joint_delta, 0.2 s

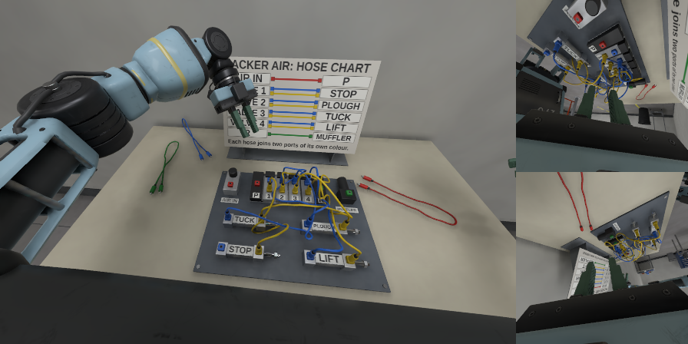R joints 102 84 -70 75 134 -88 -77, 462 -521 251, 26 70 -67, -94 34 0, 25. L joints 116 13 -88 45 129 -101 -98, 566 65 230, -45 -45 -77, 71 -71 0, 25. Torso joints 435. Base. Head 5 50. Camera 173 4 522, 64 6 -76, 9 -100 0

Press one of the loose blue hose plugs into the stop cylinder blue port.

R501499500501499501502500 L499500500496500499497500 B512518500
